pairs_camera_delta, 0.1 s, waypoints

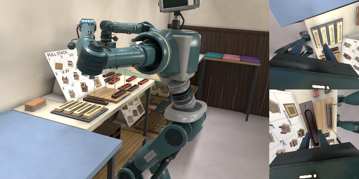R -175 -168 1424, -7 95 30, 92 17 -35, 30. L -210 -67 1057, -6 95 30, -61 -28 74, 66. Base. Camera 493, 6 -95 -30

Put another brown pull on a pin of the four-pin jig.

R: position x=-21 y=+3 z=+0 rotation rx=-0.1 ry=-0.3 rz=-0.2 grip=-10 | L: position x=-1 y=+0 z=+0 | base forward=+0 left=+0 turn_left=+0.0
